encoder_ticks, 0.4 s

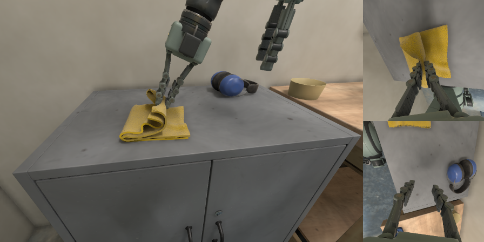R joints 139 51 -103 94 -66 104 -28, 515 -270 168, 21 -1 -98, 92 -34 20, 50. L joints 130 -4 -112 68 124 -106 58, 522 -28 73, 2 41 -91, -6 -91 -41, 8. Torso joints 234. Camera 157 -14 220, 86 -13 -50, -16 -99 0
3627,2633,872,3114,1291,3236,1734,50,3524,1997,774,2827,3455,838,2712,8,234

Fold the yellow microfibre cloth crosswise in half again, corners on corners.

3628,2633,872,3114,1292,3236,1734,50,3499,1966,766,2822,3439,846,2728,40,234
